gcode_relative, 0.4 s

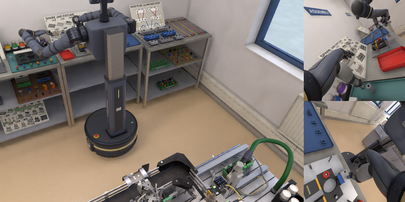R 419 3 128, 3 -1 -100, -85 -53 -2, 12, tips 15 27 124, 15 66 125, 6 44 74, -10 40 66, -21 39 59. L 581 329 143, 15 -48 -86, -25 83 -50, 96, tips 15 12 123, 21 -106 124, 4 -106 125, -13 -107 122, -28 -104 102. Base. Camera -1597 701 1247, 61 -45 -65, -53 -84 8

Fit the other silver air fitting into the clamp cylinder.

T1 G91 G1 X2.0 Y-74.0 Z0.5 A0.3 B0.6 C0.1 S11.9
